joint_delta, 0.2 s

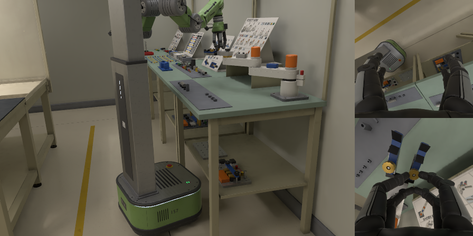R joints -28 -11 58 69 111 152 106, 453 -23 1016, 5 -7 -100, 81 59 0, 16, tips 18 -15 145, 18 17 146, -18 5 142, -18 -5 142. L joints 100 -18 47 89 105 165 -128, 22 539 992, 0 0 -100, 68 73 0, 126, tips 18 74 147, 18 -74 147, -18 -74 147, -18 74 147. Torso joints 836. Base. Camera -643 -1604 1196, 42 85 -30, 89 -46 -4

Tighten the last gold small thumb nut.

R500505498495475526546485t501528485i500459475m500473482r500527483 L500499501500500500500500 B500500500
